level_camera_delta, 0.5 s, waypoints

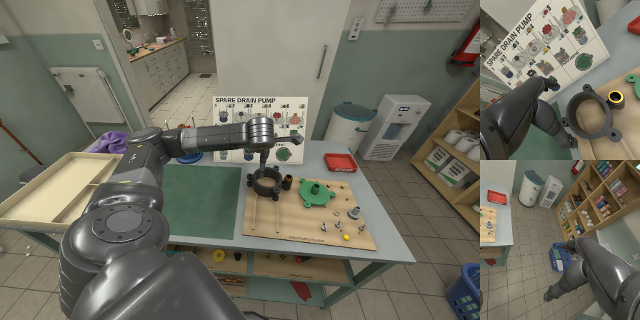R 500 118 -57, 0 100 0, 71 0 71, 96, tips 15 -12 123, 21 106 124, 4 106 125, -13 107 122, -28 104 102. L 70 437 488, 0 100 3, -6 3 -100, 96, tips 15 21 118, 21 -114 121, 4 -116 120, -13 -116 116, -28 -113 96. Base. Head 45 40. Camera 566, -1 66 75, 100 2 0

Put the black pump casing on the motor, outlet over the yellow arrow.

R501500500 L533517480500500500500t501501500i500496497m500500500r500501501l500500500
